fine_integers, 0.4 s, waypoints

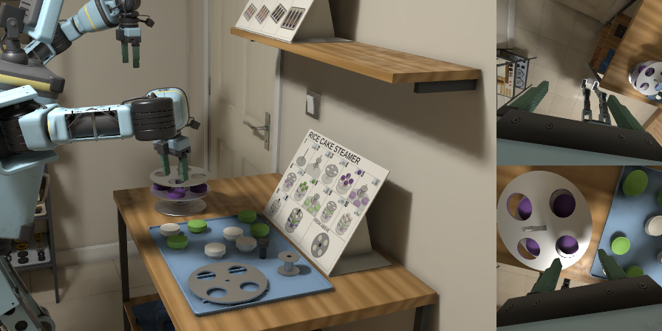R 449 -180 144, 13 5 -99, 34 -94 0, 69. L 481 309 403, 0 0 -100, 0 -100 0, 110. Base. Camera -163 -1718 725, 46 83 -32, 88 -48 2
44941,-18031,14424,-30645,-5386,-2201,6868,48120,30914,40268,31396,3,4,11000,0,0,0

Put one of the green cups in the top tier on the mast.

45037,-25041,12243,-28966,-8351,-4820,6868,48106,30942,40278,31412,10,4,11000,7,46,3
